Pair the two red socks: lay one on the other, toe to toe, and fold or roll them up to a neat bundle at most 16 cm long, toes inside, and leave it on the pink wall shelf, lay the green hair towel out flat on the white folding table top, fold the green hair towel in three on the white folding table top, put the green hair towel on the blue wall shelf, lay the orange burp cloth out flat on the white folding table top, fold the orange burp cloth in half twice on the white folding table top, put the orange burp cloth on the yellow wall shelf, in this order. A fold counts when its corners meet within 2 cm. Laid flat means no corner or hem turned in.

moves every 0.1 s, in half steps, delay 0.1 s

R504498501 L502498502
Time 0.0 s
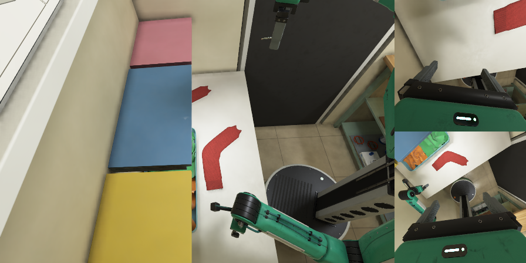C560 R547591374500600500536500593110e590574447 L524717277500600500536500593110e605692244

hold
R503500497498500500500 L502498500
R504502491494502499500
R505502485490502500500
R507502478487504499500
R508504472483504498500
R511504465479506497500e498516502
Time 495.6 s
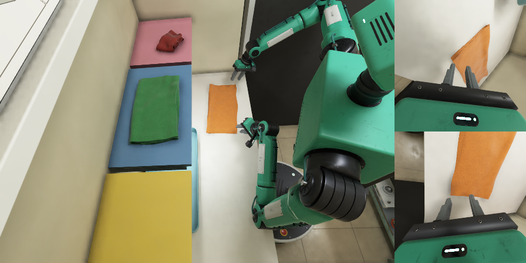C560 R541743480462592489416461463044e643648495 L538747394453575547444433549026e555738281

R500458498e498462500 L500458498e497462503
R502448498e500456500 L502448498e501456504
R502444498e500454500 L502444498e501456506
R501448496e500456500 L502448498e501456506
R501454496e498458500 L502456498e500456502
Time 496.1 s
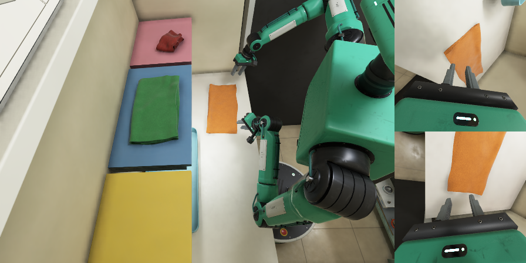C560 R541732481462592489416461463044e643639495 L538735394453574547444433549026e555729282

R502454498e498458500 L502456498e498456502
R500454498e498458500 L502456498e498456502
R502454498e498458500 L500454498e500456502
R501462496e494460501 L502462498e500456500
R502472498e492468502 L502474498e500462498
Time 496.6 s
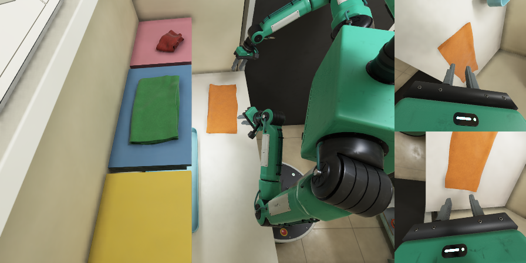C560 R541720481462592489416461463044e643627495 L538724394453574547444433549026e555717282

hold
hold
hold
hold
hold
R490500484500512498500
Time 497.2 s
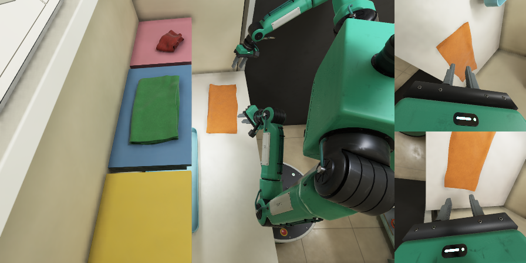C560 R541718481462592489416461463044e643623495 L538722394453575547444433549026e555713281

R479504472497526497500
R473506463495532497500
R475506462493532497500
R477506462493532495500
R475504461495532495500
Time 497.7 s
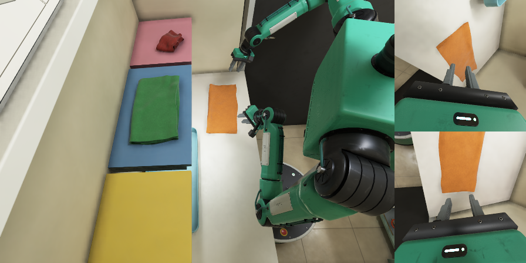C560 R536720474463593494409462482044e637627495 L538722394453575547444433549026e555713281

R474504457495532497500
R474504457495532497500
R474504457495532495500
R474504455495532495500
R473504453495532497500
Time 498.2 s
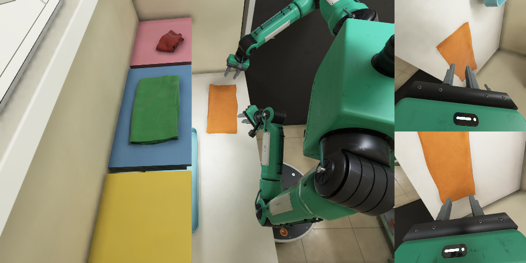C560 R529722464465594499407466511044e628634496 L538722394453574547444433549026e555713281

R473504453495532497500
R471504453495532495500
R471504451493532495500e445530492
R470506449495532497500
R472506447495532497500
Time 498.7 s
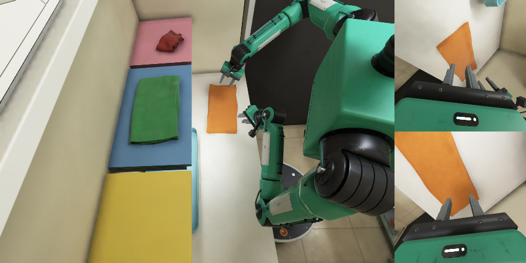C560 R522723452470595504413471539044e615643494 L538722394453574547444433549026e555713281

R473506444495532495500
R471506443495532495500
R470506441495532497500
R470506439495532497500
R470506437493532495500
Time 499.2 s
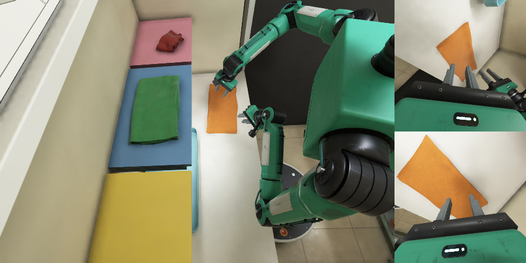C560 R514726438475596507427476564044e601653488 L538722394453574547444433549026e555713281

R467506436493530495500
R467506436495532497500
R470506437495530497500e440530460
R483504459498518498500
R494498483
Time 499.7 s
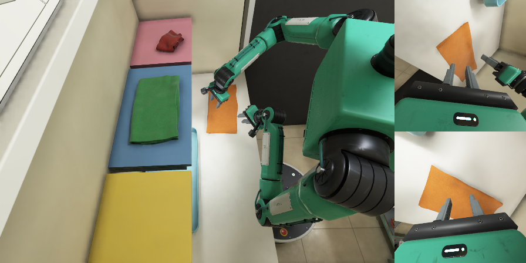C560 R506728422481598508447482583044e585663479 L538722394453574547444433549026e555713282

hold
R502498500500500500500
B500499501
B496493508
B488481522
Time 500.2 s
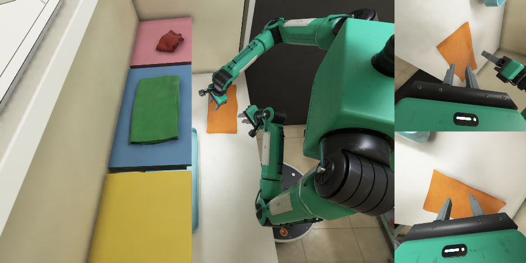C560 R505728421481598509450483585044e584664478 L538722394453574547444433549026e555712282

R504496499 B481467537
B476456549
B473450555
B472450556
B474454551
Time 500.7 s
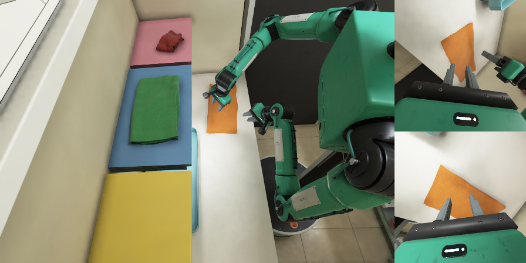C560 R509728418480598506439483577044e579664486 L546722397447574540438433541026e578713287

B479463541
B486476527
B494490512
hold
hold
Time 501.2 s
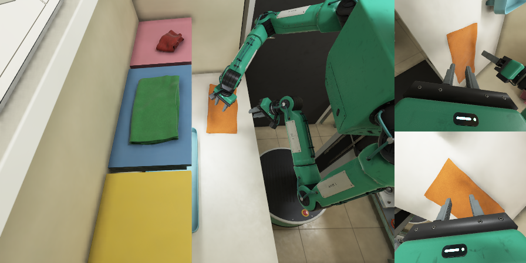C560 R513728417479598503429483569044e574664492 L553722401442574533433433533026e597712295

hold
hold
hold
hold
hold
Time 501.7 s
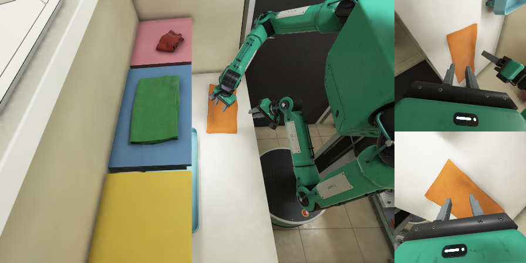C560 R513728417479598503429483569044e574664492 L552722400442574533433433533026e597712295

L498498492500502500500
R504500499 L487500478500512502500
R504504501 L475504461501522504504
R506508501 L464506451503526503500e454478414
R508508498 L461508451503528503500
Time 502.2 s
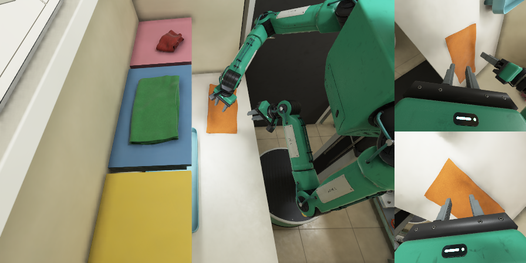C560 R513729417480598503429483569044e575664492 L550723396444574538436433538030e595711288

R510510500 L462510457503528503500
R510510500 L463512461501528504500
R512512499 L464512467501528504500
R514514499 L462512469501528504500e447456436
R515516495499500496500 L461514474501528504500
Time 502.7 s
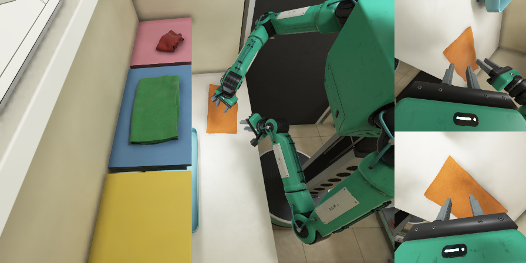C560 R515732417480598504429483569044e576665493 L540726386453572552450430551030e583703268

R518518490499500494500 L460516478501528504500
R523520483498500492500 L460518484503528503500
R527522475498500492500 L459516489503526503500
R528522471500500492500 L460516495500526502500
R530524471500500490500 L459518499500524502500e439454491
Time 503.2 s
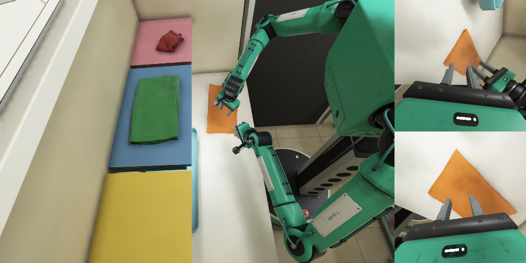C560 R520737414485599502429487569044e577668491 L529730381465569563466428560030e571692256

R530524469498500490500 L457522501500524502500
R528524471498500492500 L457524501501522504500
R525522472499500494500 L458526503503522503500
R523522472499500494500 L458528505502522502500
R523522472499500494500 L455528508500524502500
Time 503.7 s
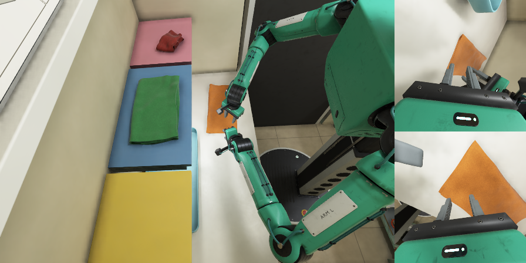C560 R527744407492600502428493569044e576673486 L517736381477568570481427565030e557682255

R523522472499500494500 L453532510501524504500
R523522474499500494500 L454534514501522504500
R523522472499500494500 L454538516500522502500
R522520470499500494500 L451536521500522502500
R519518473 L454534523501520504500
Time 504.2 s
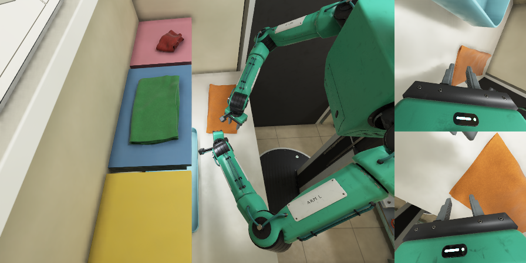C560 R532750400498600501428498569044e576678481 L505746384490567574497426567030e540670265

R513512483500500498500 L477520515500514502500
R507504494500500498500 L495506505
R504498499
hold
hold
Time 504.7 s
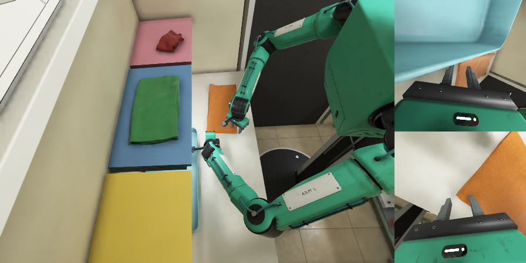C560 R535753396500600500428500569044e576680478 L498751387497567575504426567030e539673272

hold
R500498502 L504498501
L505498503
hold
hold
R502500500
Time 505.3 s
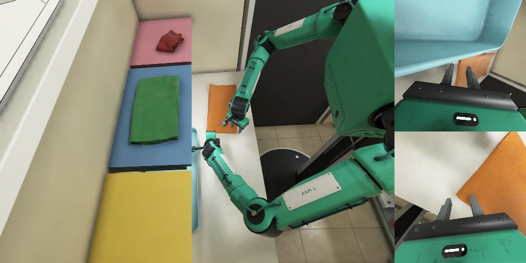C560 R535753396500600500428500569044e576680478 L499751388496567574504426567030e539673272

hold
R500506502502500502500 L499500504
R497516505503500503500 L491506514
R495524505505500505504 L486512520
R495524505506500507500 L486512521
R497518503506500507500 L488510519
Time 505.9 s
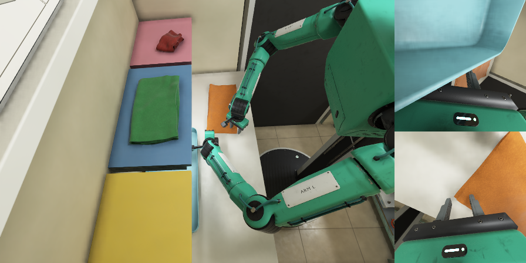C560 R534756397498600502428497569048e576681477 L497752390497567574504426567030e539674276

R498510500506500507500 L489508517
R500504498505500505500 L493506516
R500502500 L495504515
R502502500500500500503 L498502517
R500502500500500500503 L500502520
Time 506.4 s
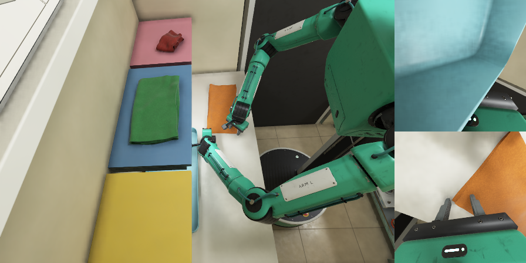C560 R533758398494600507428491569048e576682475 L494754394497567574504426567030e540677282

R502502500500500500495e494496499 L502502518e496500519
L504502518
L502502518
L504502518
L503500516
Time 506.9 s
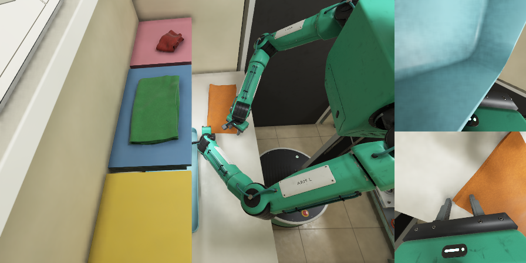C560 R533759397494600506428491569046e575681475 L493754397497567574504426567030e538676285

L503498514
L503496512
L504494509
L506492507
L507494505
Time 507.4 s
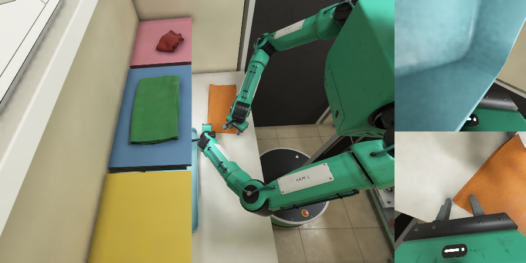C560 R533759397494600506428492569046e575681476 L494754401497567574504426567030e538676288

L507496505
L510498506
L511498506
L513500505
L511500502
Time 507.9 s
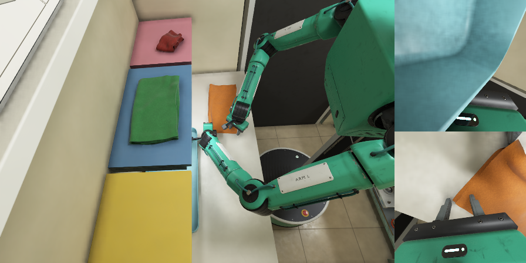C560 R533759397494600506428492569046e575681476 L496754402496567574504426567030e538676288

L506500501
hold
hold
hold
L500498500500498502500
L498498500501496504500
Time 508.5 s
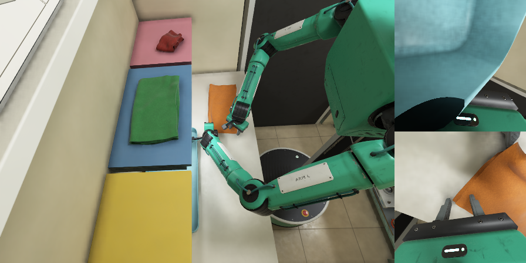C560 R533759397494600506428492569046e575681476 L497754403496567574504426567030e538676288

L496498499501494506500
L496498499501494506500
L496498499499494506500
L496498501499494506500
Le493494504
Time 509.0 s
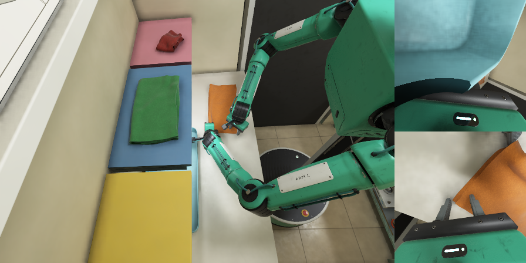C560 R533759397494600506428491569046e575681476 L495754403489566574504426567030e537675287

hold
hold
hold
L506498501499508513500
L509498502495516526504
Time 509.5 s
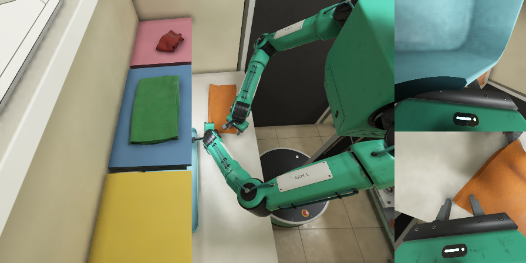C560 R533759397494600506428492569046e575681476 L495754403488566574505426567030e536674288

L509498504494520530500
L509498504494522530500e492488508
L509498504494522530500
L509498504495522532500
L511498504495520532500
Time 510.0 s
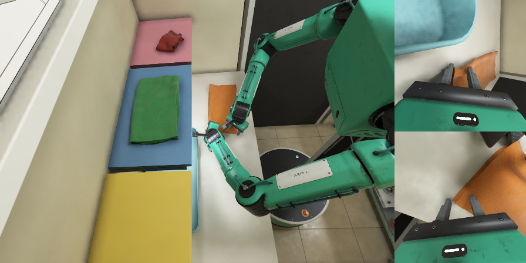C560 R533759397494600506428491569046e575681476 L497754404484566573536435567034e534671288

L511496504496520528500
L509496502498512517503
L504496501500504508503
hold
L502496500500500500496
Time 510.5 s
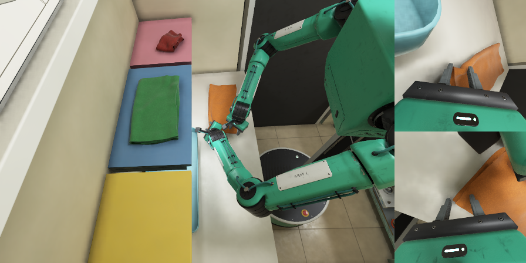C560 R533759397494600506428492569046e575681476 L498754404481565574554444563037e535672287

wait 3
L504498499
hold
L506498499
hold
hold
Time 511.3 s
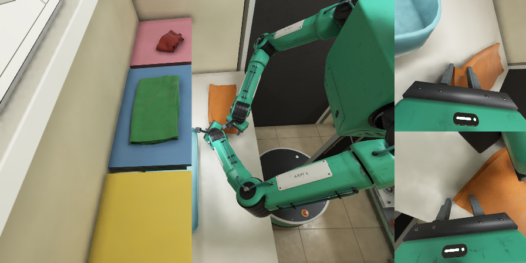C560 R533759397494600506428492569046e575681476 L498754404481565574554444563033e535672287

hold
L502498500500500500503
L502496502500500500506
L500496502
L500496502500500500503
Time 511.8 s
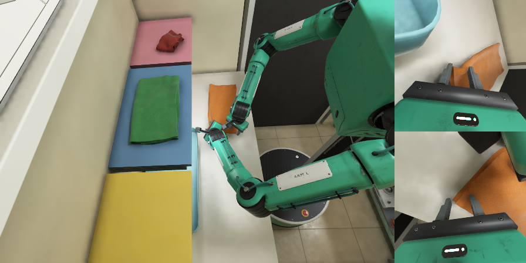C560 R533759397494600506428492569046e575681476 L498754405481565574554444563039e535672287

L500496502
L502494502
hold
hold
hold
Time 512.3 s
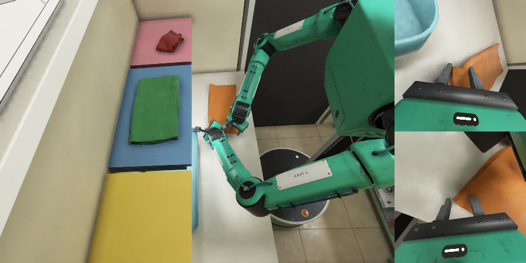C560 R533759397494600506428492569046e575681476 L497753405481565574554444563042e535672288

hold
L505500497490504502500
L507502496482508504500
L507500496479508507500
L507500496479508505503
L507500494479508505500
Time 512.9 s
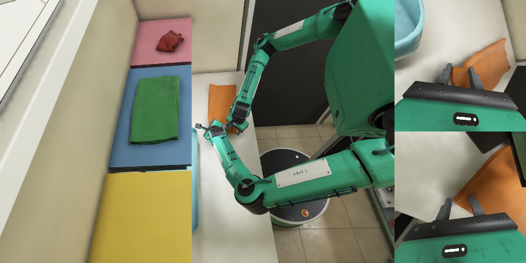C560 R533759397494600506428492569046e575681476 L498754404482573566558453567043e533670289

L507500492479508505495
L508502492480508504500
L507500494480508504500e485478524
hold
L502498500494502501500
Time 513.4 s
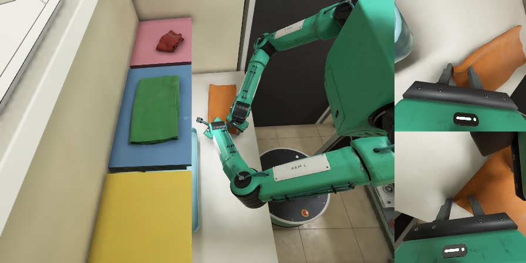C560 R533759397494600506428492569046e575681476 L500754403484583554565468569040e530666293

hold
hold
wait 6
L500502498494502499495
L497504497487504497490
L498502498483504496500
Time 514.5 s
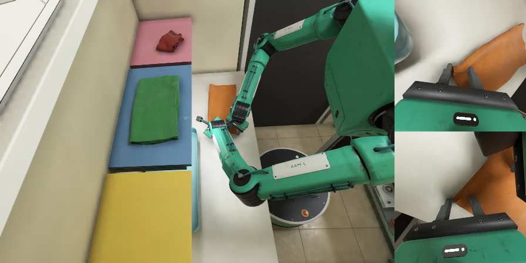C560 R533759397494600506428492569046e575681476 L500755403485584551565469570039e529665295

L497502497482504494493
L499504494482504494500
L499506494483504496496e493484534
L499504494483504496500
L499502496483504496500
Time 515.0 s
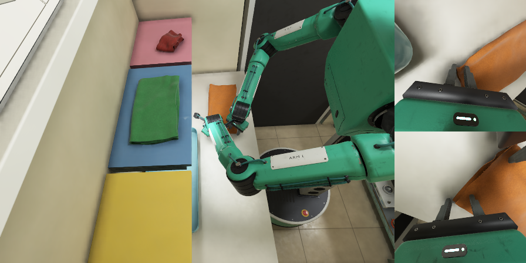C560 R533759397494600506428492569046e575681476 L498756402491592539566477571019e527661302

L500502498489502496500
hold
L502498498
hold
hold
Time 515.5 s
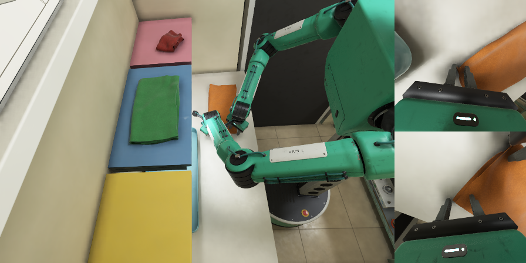C560 R533759397494600506428492569046e575681476 L498757402494595531567481572019e527659307

hold
L500500498500500500496
L498500498500500500490
L497502497500500500495
L499504494498500500497
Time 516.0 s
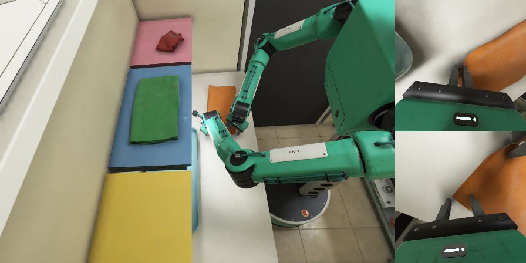C560 R533759397494600506428492569046e575681476 L498757401494595531567481572010e527659307

L499504494498500500497
L498506492498500500497
L499506494500500500497
L498506492
L498506492
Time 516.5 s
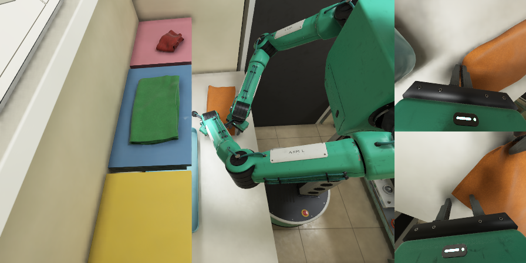C560 R533759397494600506428492569046e575681475 L497757401494595531567481572006e527659307

L498506492
L498506492
L499506494498500502490
hold
hold
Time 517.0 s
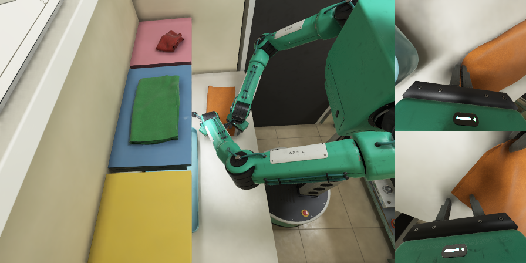C560 R533759397494600506428492569046e575681476 L497757400494595531567481571004e527659306

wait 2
L499498494
L498490492
L498482492
L499478494
L499484496
